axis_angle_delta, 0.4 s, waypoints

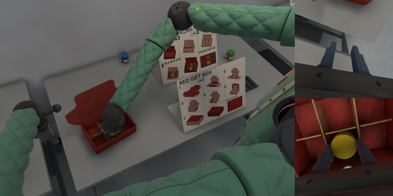R 673 197 63, 20 -6 -98, -31 -95 0, 52. L 774 423 217, -4 -13 -99, -95 31 0, 32. Base. Camera 227 562 1076, 34 -50 -80, -80 -60 4

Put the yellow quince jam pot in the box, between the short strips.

right position: 0.0 0.1 0.0; gripper: 6.7
left position: 0.0 0.0 0.0
base: 0.0 0.0 0.0
